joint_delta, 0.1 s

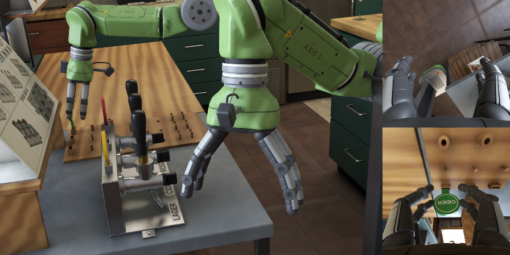R joints 16 45 5 46 154 98 44, 697 -360 76, 24 0 -97, 0 100 0, 46, tips 19 -31 147, 18 31 147, -18 35 147, -18 -34 147. L joints 21 -24 62 87 105 157 -126, 422 359 169, 11 16 -98, 84 -54 0, 126, tips 18 74 147, 18 -74 147, -18 -74 147, -18 74 147. Torso joints 804. Base. Camera 565 905 501, -13 -92 -38, -98 17 -7

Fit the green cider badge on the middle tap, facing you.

R500500501500498504498501t500499500i500500500m500485497r500513497 L500501499500500500500500 B500500500
